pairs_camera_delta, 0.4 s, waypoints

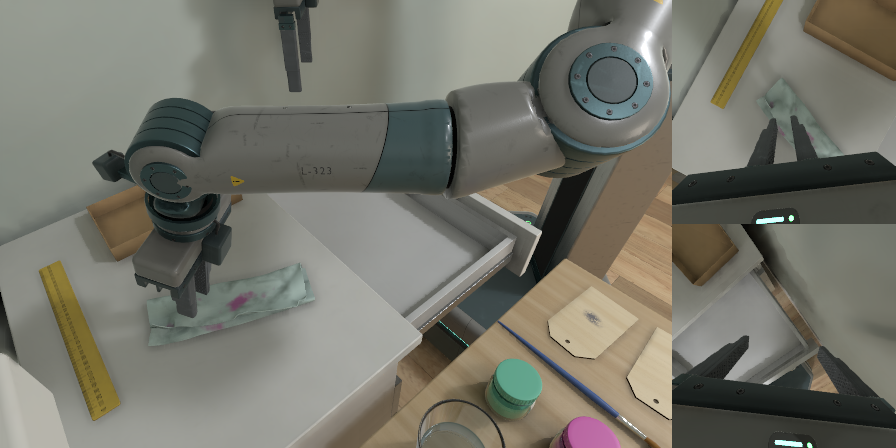R -72 -317 849, 4 72 69, 11 -69 71, 128. L -191 97 553, -21 62 75, 24 -71 66, 26. Camera 1268, -4 -72 -69

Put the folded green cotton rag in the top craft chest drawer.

R: position x=+0 y=+0 z=+0 rotation rx=+0.0 ry=-0.1 rz=+0.1 | L: position x=+68 y=-35 z=+12 rotation rx=-8.3 ry=+22.8 rz=+18.9 grip=+5
